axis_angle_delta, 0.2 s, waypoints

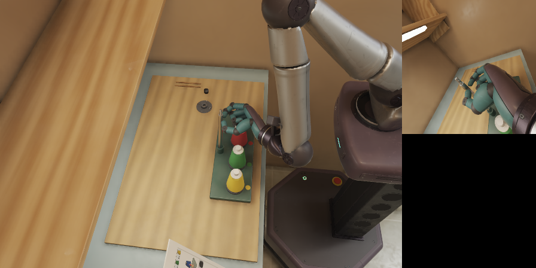R 474 32 998, 95 -1 -31, -1 -100 0, 4, tips 17 33 106, 19 58 108, 7 45 62, -10 43 56, -22 42 51. Base. Camera 420 578 1758, 11 -54 -83, -99 -13 -5

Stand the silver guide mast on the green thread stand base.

position: -3.1 0.0 1.6; gripper: 1.6; thumb: -0.1 -0.8 0.1; index: -0.2 1.1 0.0; middle: 0.0 -0.2 0.5; ring: 0.1 -0.2 0.2; little: 0.1 -0.2 0.2
base: 0.0 0.0 0.0
